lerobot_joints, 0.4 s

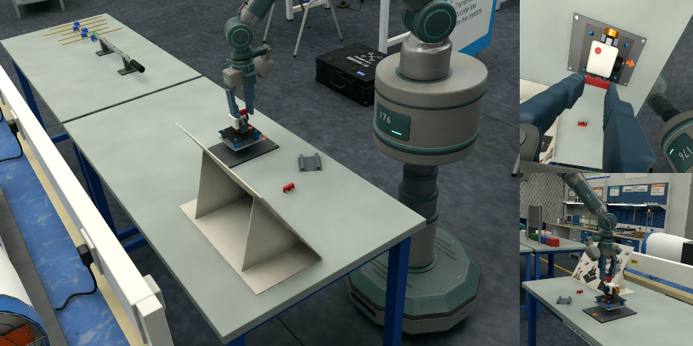R joints 24 39 99 0 43 -113, 551 -229 157, -1 0 -100, -100 0 1, 35. Torso joints 262. Base. Camera 1262 1044 915, -41 -72 -56, -83 55 -9
{"j1.pos": 23.7, "j2.pos": 39.2, "j3.pos": 98.6, "j4.pos": -0.1, "j5.pos": 42.6, "j6.pos": -113.4, "grip.pos": 39, "t1.pos": 262.3, "forward.pos": 0.0, "left.pos": 0.0, "turn_left.pos": 0.0}

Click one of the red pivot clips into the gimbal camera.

{"j1.pos": 23.5, "j2.pos": 39.3, "j3.pos": 98.8, "j4.pos": -0.1, "j5.pos": 42.3, "j6.pos": -113.2, "grip.pos": 28, "t1.pos": 262.3, "forward.pos": 0.0, "left.pos": -0.1, "turn_left.pos": 0.0}
